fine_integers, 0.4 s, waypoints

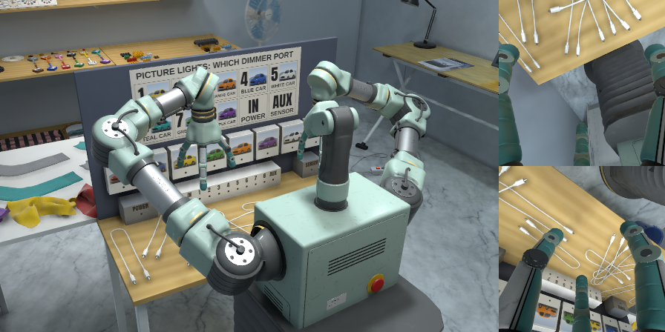R 375 -253 269, 0 0 -100, 0 100 0, 84, tips 0 -34 157, 49 31 155, -50 29 155. L 445 79 286, 0 0 -100, 0 -100 0, 142, tips 0 82 147, 71 -41 147, -71 -41 147. Base. Camera -626 583 924, 76 -45 -47, -51 -86 0
37526,-25333,26905,4,-31391,-27,8418,0,-3442,15706,4905,3080,15482,-5026,2880,15482,44529,7852,28591,-31405,-7,39,14210,0,8202,14656,7109,-4104,14653,-7109,-4104,14653,0,0,0

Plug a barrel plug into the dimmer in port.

37483,-25363,26949,5,-31405,-15,3443,0,2942,13364,1819,1498,15581,-2020,1080,15613,44546,7806,28581,-31413,-3,20,14210,0,8202,14656,7109,-4104,14653,-7109,-4104,14653,0,0,0
